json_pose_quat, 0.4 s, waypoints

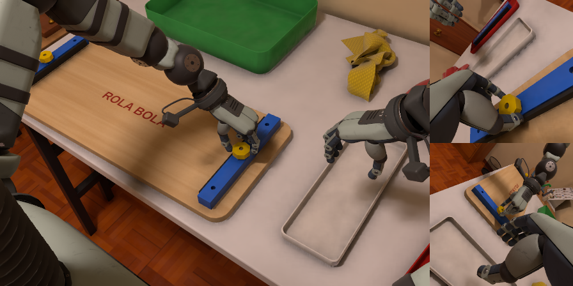R 488 -121 923, 0 0 -100, -2 100 0, 53, tips 12 6 104, 18 72 105, 3 72 105, -10 72 102. L 490 96 820, 2 -2 -100, -27 96 -2, 20, tips 16 -18 105, 12 -63 105, 5 -38 53, -9 -36 47. Base. Camera 39 -258 1485, 49 45 -75, 61 -79 -8
{"right": {"position": [0.488, -0.121, 0.923], "rotation": [0.001, 0.010, -1.000, -0.002], "gripper": 0.053, "thumb": [0.012, 0.006, 0.104], "index": [0.018, 0.072, 0.105], "middle": [0.003, 0.072, 0.105], "ring": [-0.010, 0.072, 0.102]}, "left": {"position": [0.490, 0.096, 0.820], "rotation": [0.008, -0.137, 0.991, -0.011], "gripper": 0.020, "thumb": [0.016, -0.018, 0.105], "index": [0.012, -0.063, 0.105], "middle": [0.005, -0.038, 0.053], "ring": [-0.009, -0.036, 0.047]}, "base": [0.000, 0.000, 0.000]}

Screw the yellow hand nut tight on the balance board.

{"right": {"rotation": [0.001, 0.016, -1.000, 0.003], "thumb": [0.012, 0.007, 0.104], "ring": [-0.010, 0.073, 0.102]}, "left": {"position": [0.489, 0.096, 0.820], "rotation": [0.008, -0.136, 0.991, -0.011], "gripper": 0.028, "thumb": [0.014, -0.012, 0.105], "index": [0.012, -0.067, 0.105], "middle": [0.005, -0.037, 0.058], "ring": [-0.009, -0.034, 0.053]}}
